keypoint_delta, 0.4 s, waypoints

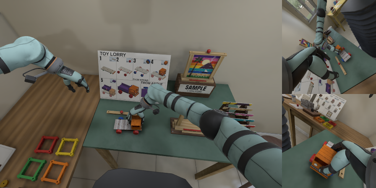R -29 633 326, -1 94 -35, -100 0 2, 44, tips 12 8 105, 18 64 105, 3 65 106. L -255 413 361, 0 100 0, -100 0 2, 30, tips 12 -10 104, 12 -68 105, 5 -36 62. Base. Head 6 49. Camera 685, 0 77 64, 100 0 0

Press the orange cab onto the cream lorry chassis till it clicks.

R500504501486500500514500499t502518498i499489498m500493498 L500500500495501499504501499t500500500i500500500m500500500 B500500500 E501500
